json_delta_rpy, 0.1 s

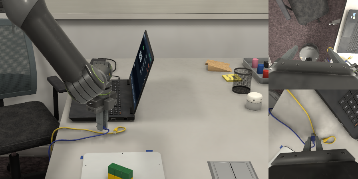R 330 -468 40, -1 0 -100, 78 -62 -1, 14. L 604 -53 319, 0 0 -100, 0 -100 0, 110. Camera -1109 -566 778, 92 -1 -38, -1 -100 0

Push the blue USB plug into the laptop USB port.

{"right": {"position": {"x": 4.9, "y": -0.1, "z": 0.3}, "rotation": {"roll": 0.0, "pitch": 0.0, "yaw": -3.9}, "grip": 0.00}}
